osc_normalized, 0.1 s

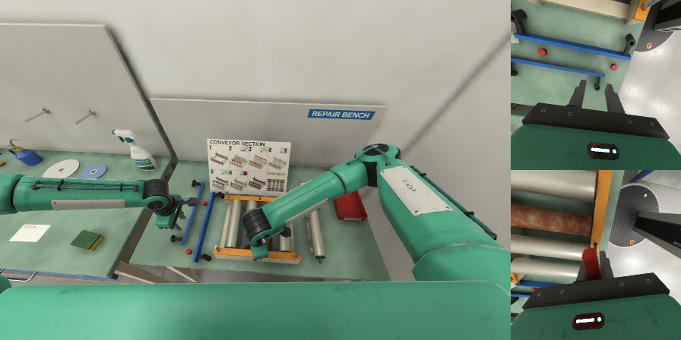R 320 -4 1014, 0 0 -100, -97 -24 0, 15. L 413 294 1032, 0 -1 -100, -100 7 -1, 37. Base. Camera 133 1 1673, 65 -1 -76, -1 -100 0

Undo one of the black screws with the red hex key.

[-0.003, -0.006, 0.000, -0.001, 0.000, 0.335, 1.00, 0.000, 0.000, 0.000, 0.000, 0.000, 0.000, 0.32, 0.000, 0.000, 0.000]
